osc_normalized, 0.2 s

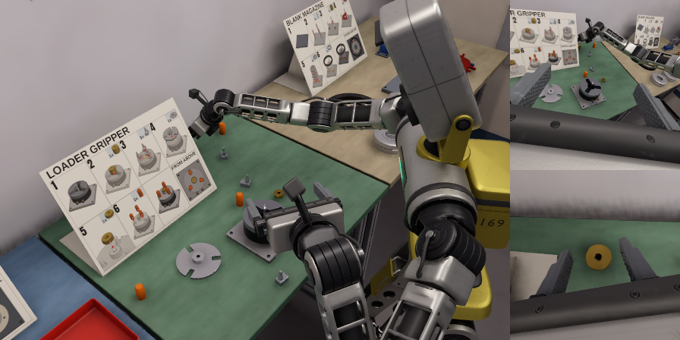R 695 -404 66, 62 -18 -77, -27 -96 0, 62. L 342 223 423, 37 -88 -30, -92 -40 5, 110. Base. Camera 306 822 990, 11 -76 -64, -99 -13 -1

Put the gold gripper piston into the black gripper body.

[0.003, 0.001, -0.010, 0.000, 0.000, 0.000, -0.13, 0.000, 0.000, 0.000, 0.000, 0.000, 0.000, -1.00, 0.000, 0.000, 0.000]
